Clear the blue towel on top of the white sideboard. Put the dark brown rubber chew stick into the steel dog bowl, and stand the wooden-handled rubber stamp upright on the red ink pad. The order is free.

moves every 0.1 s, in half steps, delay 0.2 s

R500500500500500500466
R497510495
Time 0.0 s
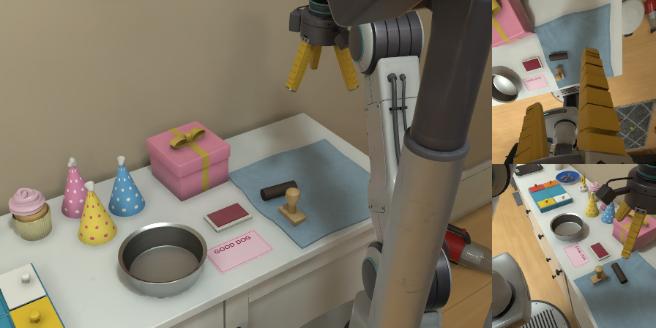C535 R537629508500600500583500555101e550579444

R492528484
R485548472
R478564462
R477574456
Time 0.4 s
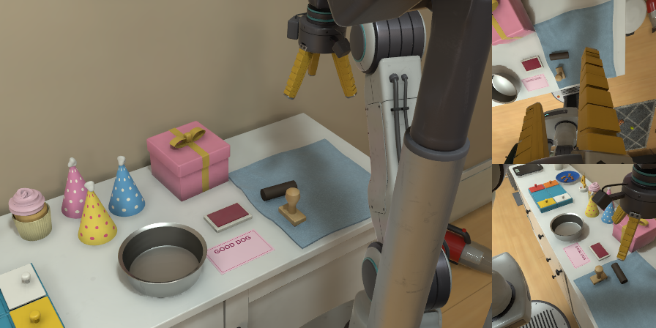C535 R534637504500600500583500555093e549577440

R477578456
R477580460
R478582462
R481582467
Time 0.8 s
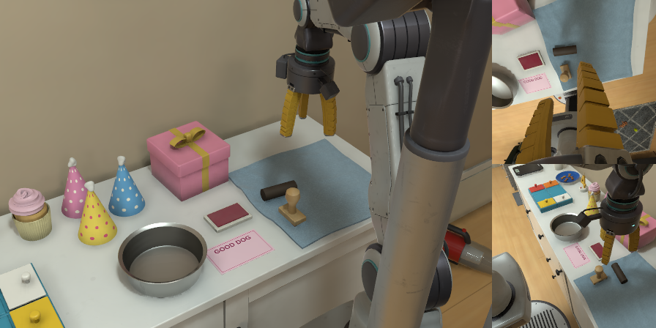C535 R529652495500600500583500555068e548574434

R486582474
R491570482
R496552490
R501530497
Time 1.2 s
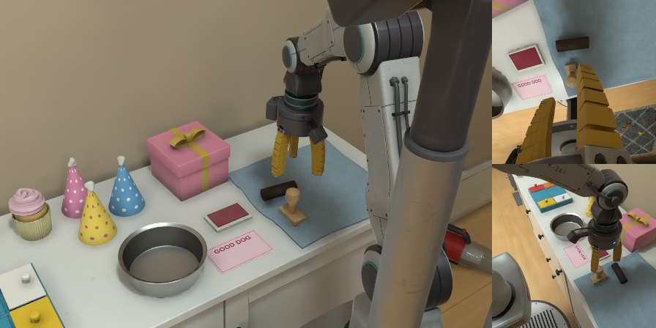C535 R526670489500600500583500555068e545575436

R500512500
hold
hold
R500502500
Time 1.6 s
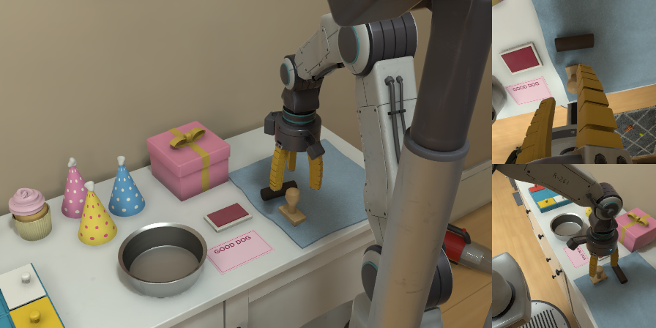C535 R526674489500600500583500555068e545576437

R500516500
R500534500
R500550500
R500556500
R501548502
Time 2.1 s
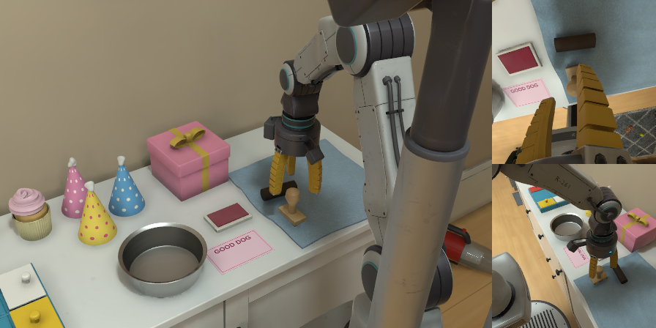C535 R526679489500600500583500555068e543578440

R501532502500500500460
R500514500500500500460
R500500500500500500460
R500492500
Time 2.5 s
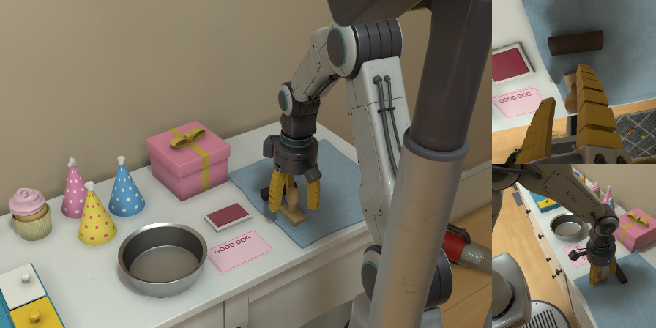C535 R526688489500600500583500555068e542581445

R501492502500500500460
R501492502500500500463
R500492500
R500494500
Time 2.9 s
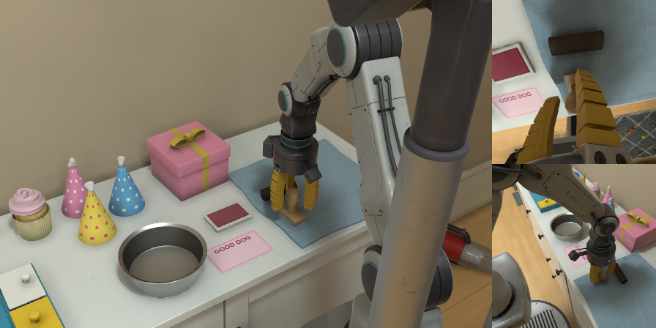C535 R526687489500600500583500555045e542580444

R500494500
R501492502
R501490502
R501490502500500500491
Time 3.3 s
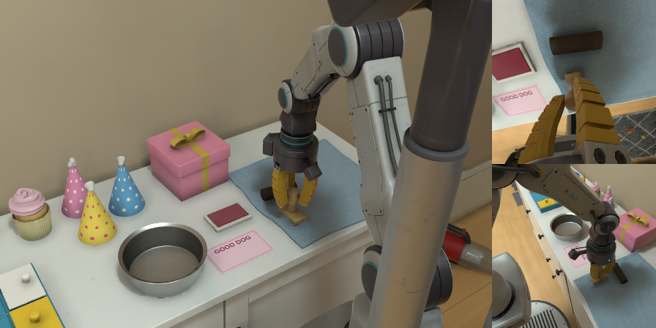C535 R526685488500600500583500555028e543579443

R500488500
R500486500
R500486500
hold
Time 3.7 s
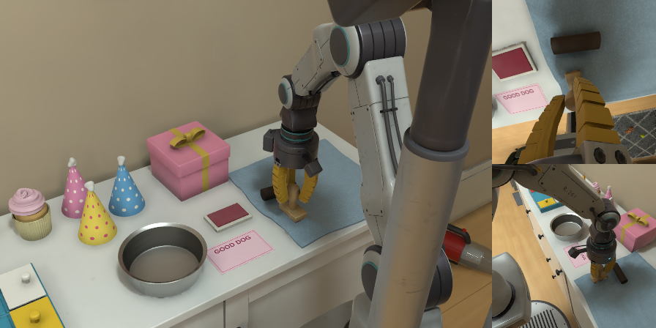C535 R526683489500600500583500555028e543578441

R502498499
hold
hold
hold
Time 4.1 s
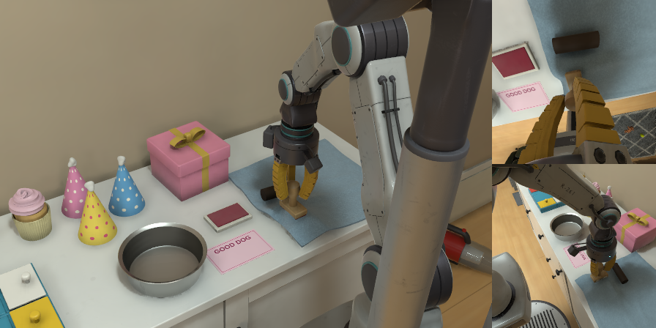C535 R526682488500600500583500556028e543578441

hold
hold
hold
hold
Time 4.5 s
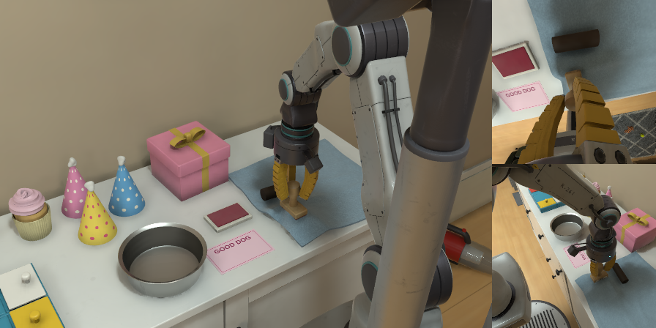C535 R526682488500600500583500555028e543578441

hold
hold
hold
hold
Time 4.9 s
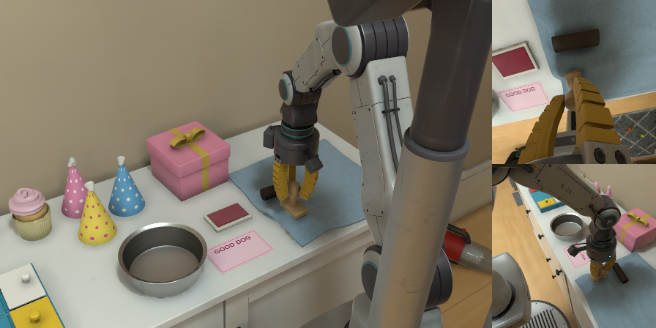C535 R526682488500600500583500555028e543578441

hold
R500500500
R499500498
hold
R499500498
R499500498
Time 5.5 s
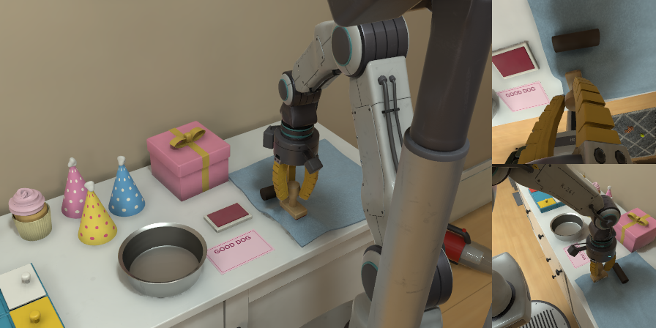C535 R525682488500600500583500555028e543578441

R499500498
R499500498
R498500497
hold
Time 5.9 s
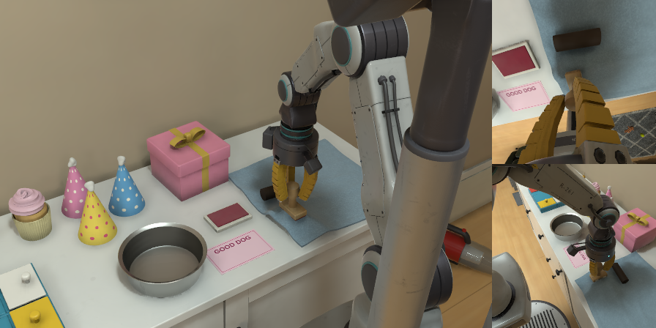C535 R525682488500600500583500555028e543578441

R501500497
R501500497
R499500498
R499502498
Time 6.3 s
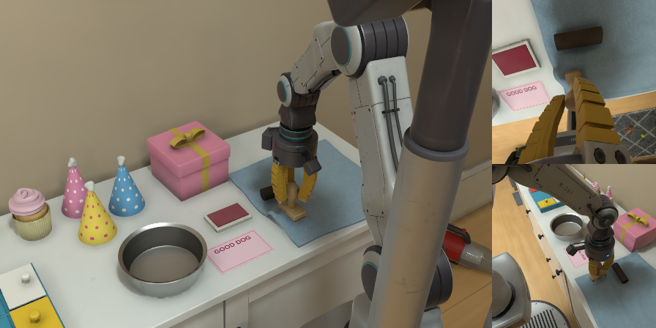C535 R525682487500600500583500555028e543578440

R499502498
R499500498
R501500497
R500500496
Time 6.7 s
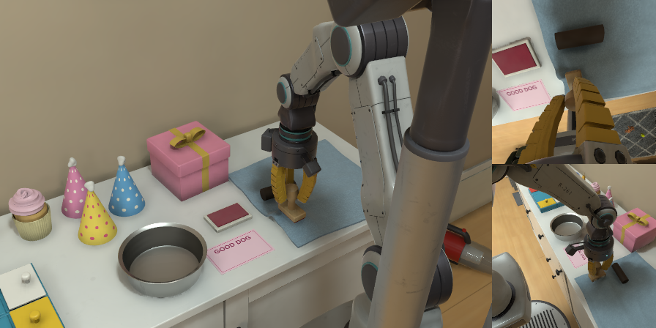C535 R524682486500600500583500555028e543578440

hold
R499500498
R499500498
R499500498
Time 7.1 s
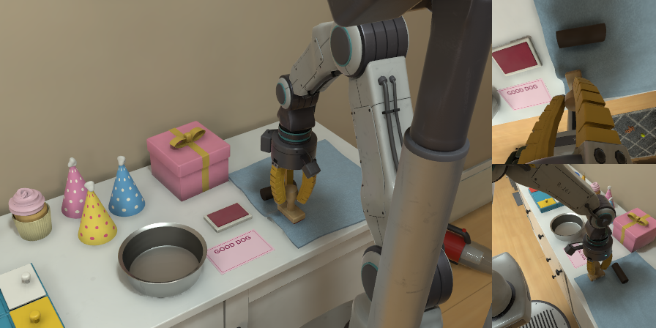C535 R524682486500600500583500556028e543577440

R501500497
R501500497
R499500498
R498500497
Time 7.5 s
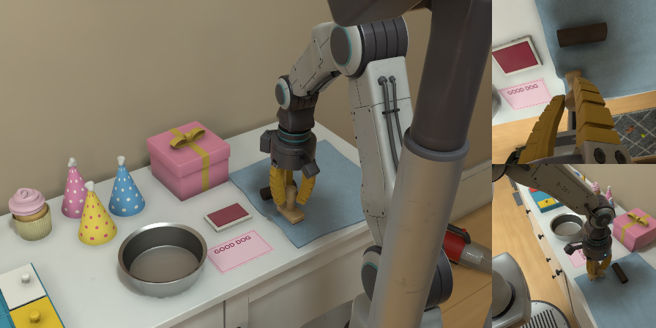C535 R524682485500600500583500556028e543577439

hold
R499500498
R499500498
R499500498
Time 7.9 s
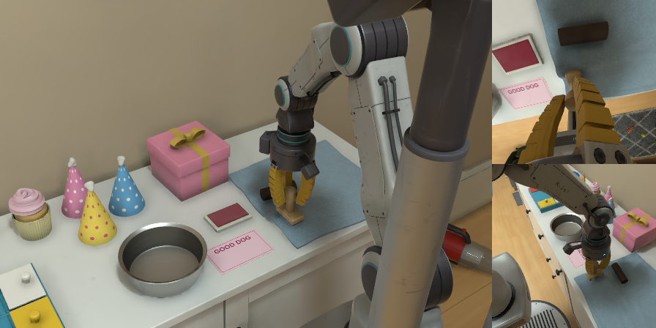C535 R524682484500600500583500555028e542577439

R501500497
hold
R500500500
hold
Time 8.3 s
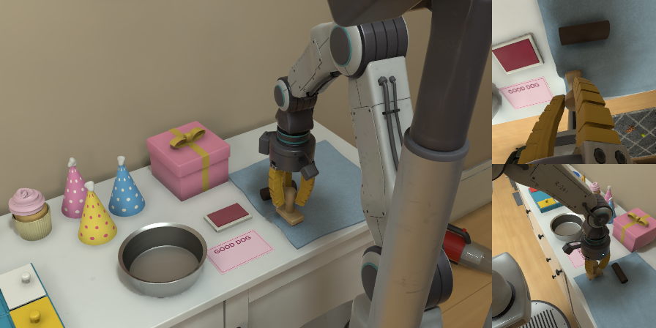C535 R523682484500600500583500555028e542577439

hold
R500500500
R499500498
hold
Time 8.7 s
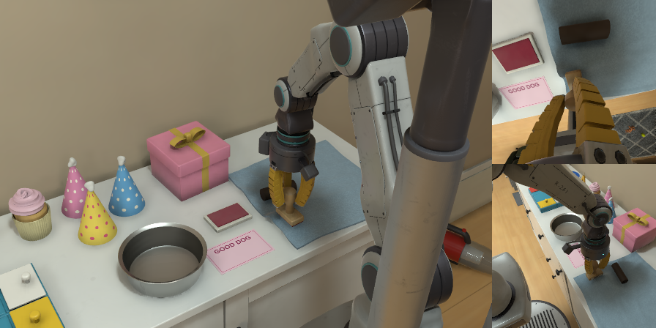C535 R523682484500600500583500555028e542577439

R501500497
R501500497
R499498498
R499498498
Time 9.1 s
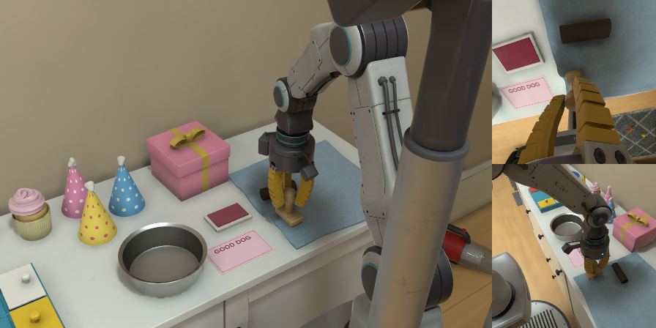C535 R523683483500600500583500555028e542577438

R499500498
hold
R499500498
hold
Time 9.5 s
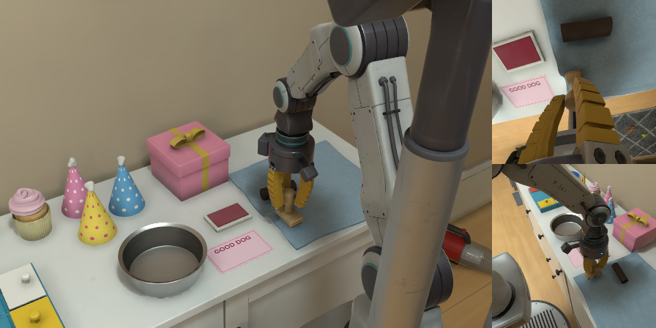C535 R523682483500600500583500555028e542577438

R499500498
hold
R501500497
hold
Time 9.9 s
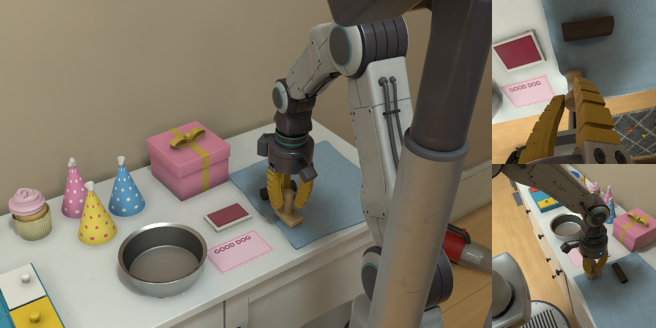C535 R522683482500600500583500556028e542577438

R499498498
hold
R499500498
hold
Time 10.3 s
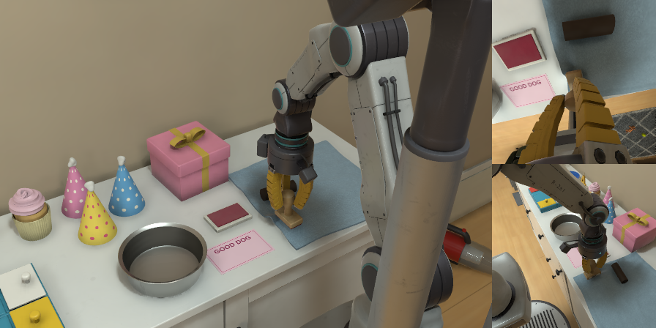C535 R522682482500600500583500556028e542576437

R501500497
hold
R499500498
R499500498
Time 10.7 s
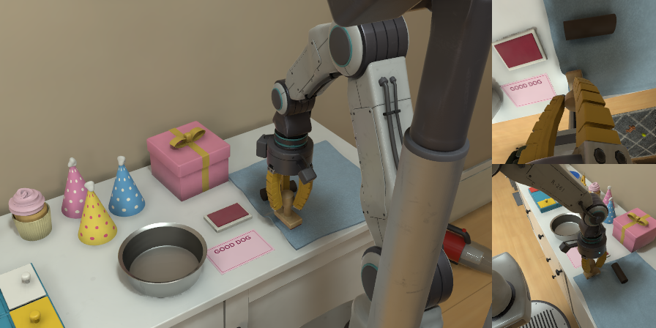C535 R522682481500600500583500555028e542576437

R499500498
R499500498
R501500497
R501498497
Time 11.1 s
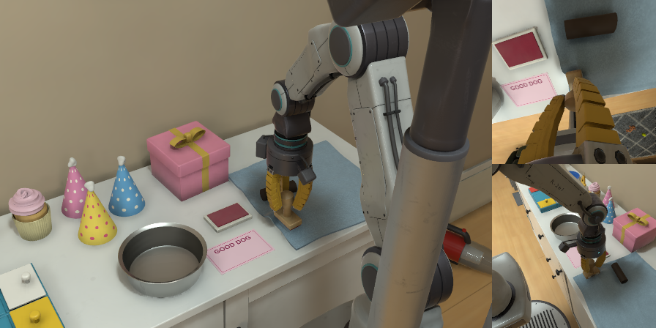C535 R522682481500600500583500555028e542576437

R499498498
R499500498
R499500498
R499500498
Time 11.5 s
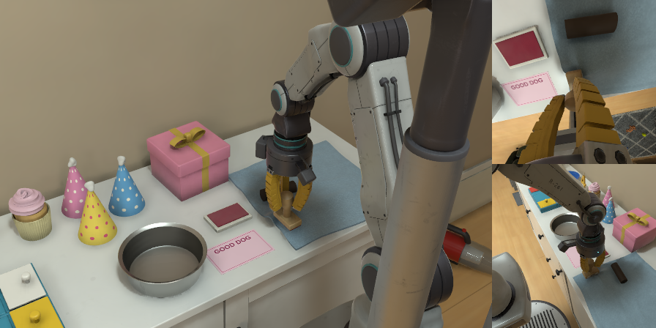C535 R522682480500600500583500555028e542576436

R499500498
R499500498
R501500497
hold
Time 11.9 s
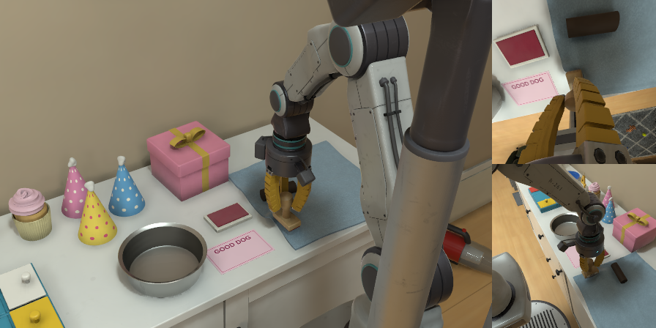C535 R521682480500600500583500555028e541576436

R499500498
R499500498
hold
R500500500
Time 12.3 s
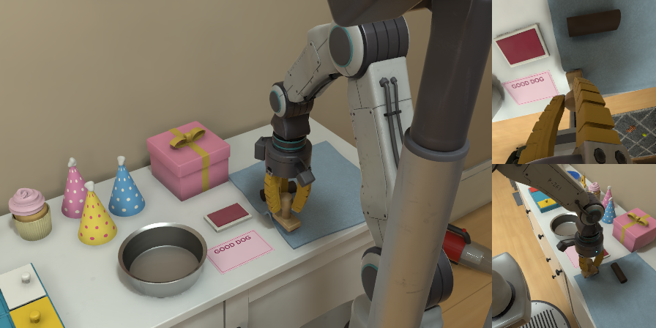C535 R521682479500600500583500556028e541576436

R499500498
hold
R501500497
R501500497
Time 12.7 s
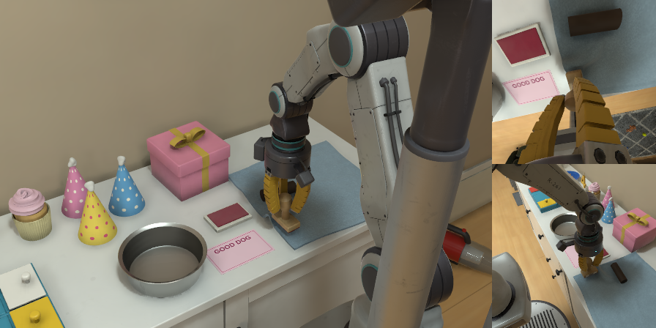C535 R521682479500600500583500556028e541576436

R499500498
R499500498
hold
R499498498
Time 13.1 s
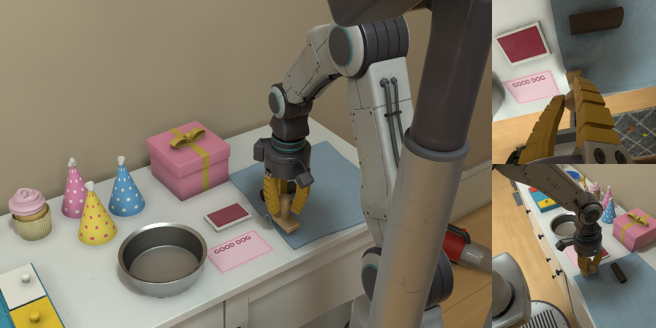C535 R521682478500600500583500556028e541575435

hold
R499500498
hold
R499500498
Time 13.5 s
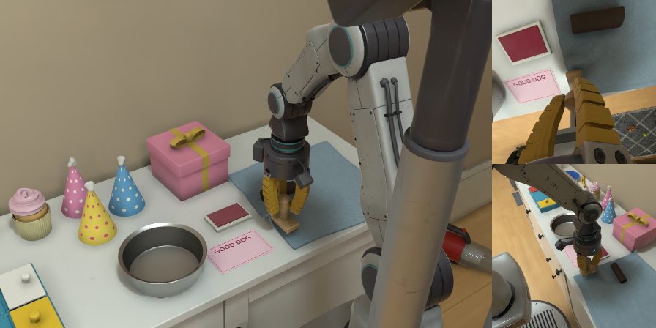C535 R520682478500600500583500555028e541575435

R501500497
R501500497
hold
R499500498
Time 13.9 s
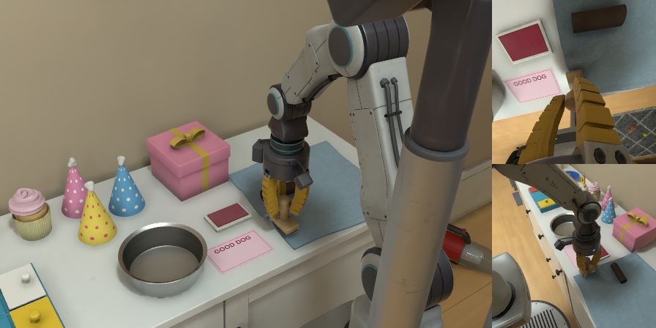C535 R520682477500600500583500555028e541575434

hold
R499500498
hold
hold
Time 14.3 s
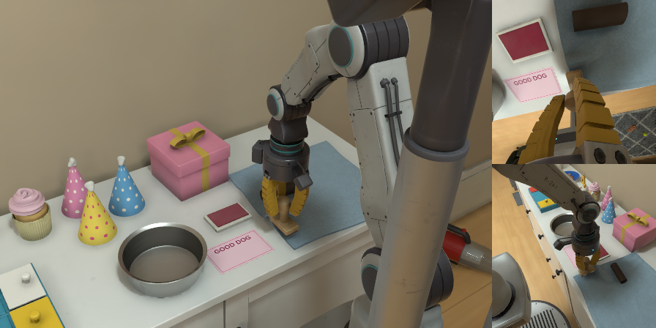C535 R520682476500600500583500555028e541575434

hold
R499494498
R496490493
R496486490
R495486489
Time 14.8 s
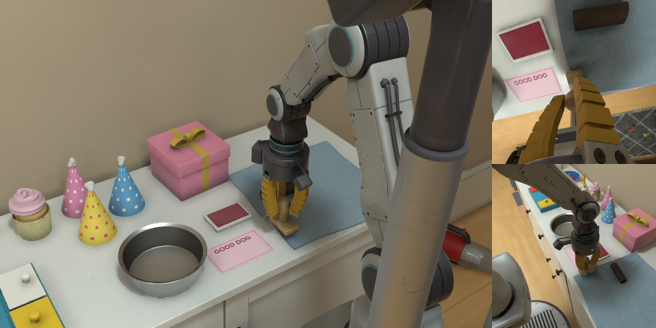C535 R519682476500600500583500555028e541575433

R496488490
R498492494
R499496498
hold
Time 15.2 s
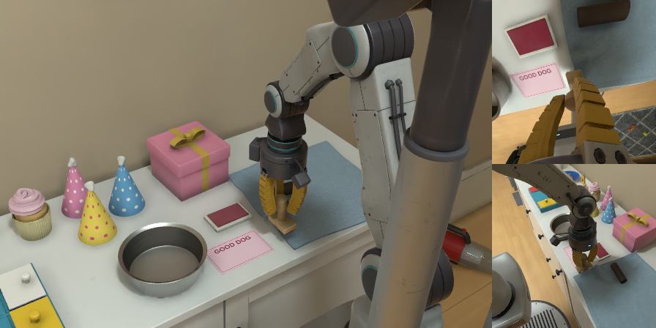C535 R518679474500600500583500555028e542573430

hold
hold
hold
R497500502500484500500
R492500505500470500500
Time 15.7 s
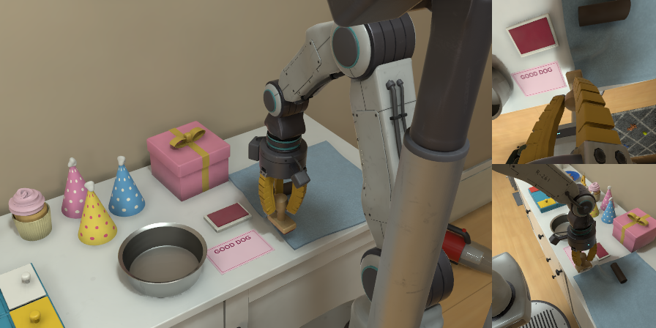C535 R518679473500600500583500555028e542573430

R488500507500466500500
R485500510500464500500
R481500512500464500500
R479500511500464500500
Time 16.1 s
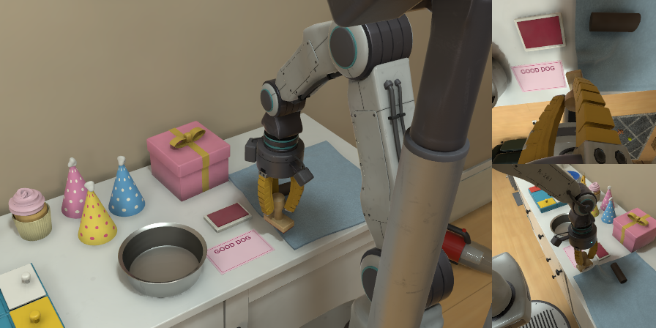C535 R516679474500600500569500572028e540574432

R475500513501464502500
R474500514501464502500
R472500515500466500500
R470500516500466500500
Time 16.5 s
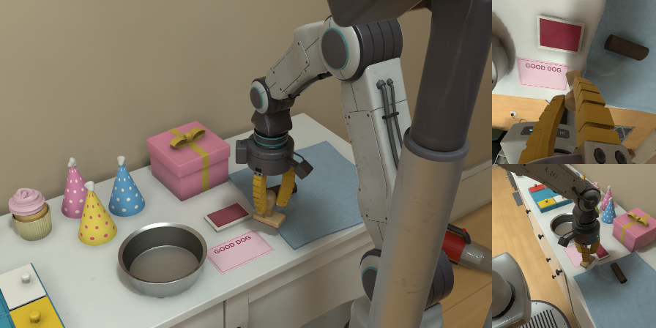C535 R511679477500600500547500588028e537576434

R470500516500464500500
R472500515500464500500
R470500516501464502500
R470500516501466502500
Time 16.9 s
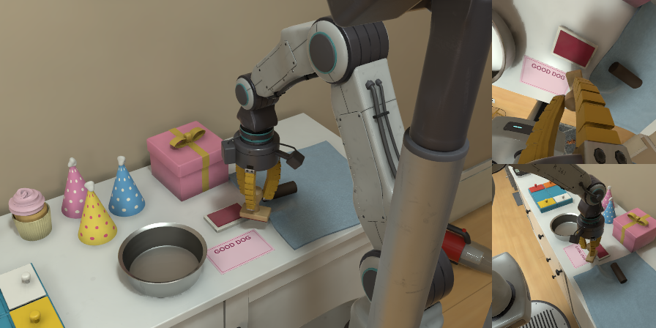C535 R504679480500600500521500598028e533579437

R475500516500466500500
R476500515500464500500
R477500512500464500500
R480500510500464500500
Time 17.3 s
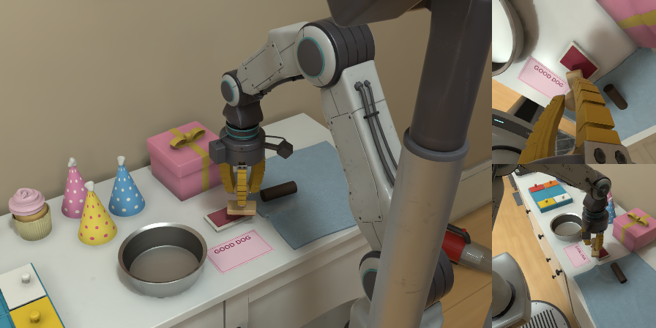C535 R498679484500600500493500600028e530581439

R485502510501466502500
R488502507501466502500
R490502506500464500500
R493502504500466500500
